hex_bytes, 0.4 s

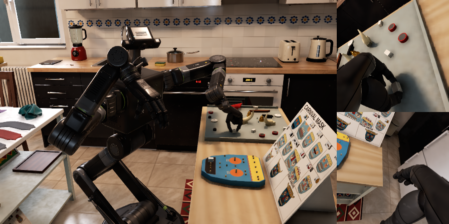R -66 361 921, 0 100 0, 83 0 -56, 96, tips 15 -12 123, 21 106 124, 4 106 125, -13 107 122, -28 104 102. L 320 619 1414, 0 100 0, -98 0 -19, 8, tips 15 -30 124, 15 -63 125, 7 -44 72, -10 -40 63, -21 -39 57. Base. Camera 651, -1 34 94, 100 3 0

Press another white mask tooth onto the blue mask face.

8008008008008008000008008008008008008008008008008008008008008008007FB7FB72D800800800FFF80A7F38068028117FF8017FE7DC8028037DB7FA7FE7E4800800800
